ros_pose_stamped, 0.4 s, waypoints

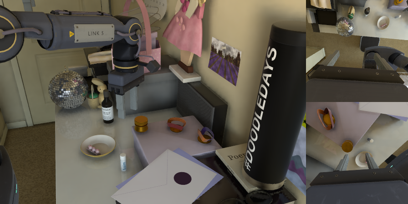R 508 89 153, -2 -6 -100, -72 -69 6, 53. L 281 348 410, 0 0 -100, 0 -100 0, 110. Camera 369 -568 539, 27 84 -48, 95 -31 0
right_pose: {position: {x: 0.5081, y: 0.0895, z: 0.1535}, orientation: {x: 0.919, y: -0.393, z: 0.000, w: 0.031}}
right_gripper: {position: 0.0528}
left_pose: {position: {x: 0.2812, y: 0.3484, z: 0.4101}, orientation: {x: 1.000, y: 0.000, z: -0.001, w: 0.001}}
left_gripper: {position: 0.1100}

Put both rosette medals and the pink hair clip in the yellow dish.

right_pose: {position: {x: 0.6412, y: 0.0547, z: 0.1420}, orientation: {x: 0.935, y: -0.350, z: 0.037, w: -0.035}}
left_pose: {position: {x: 0.2807, y: 0.3486, z: 0.4102}, orientation: {x: 1.000, y: 0.000, z: 0.000, w: 0.000}}
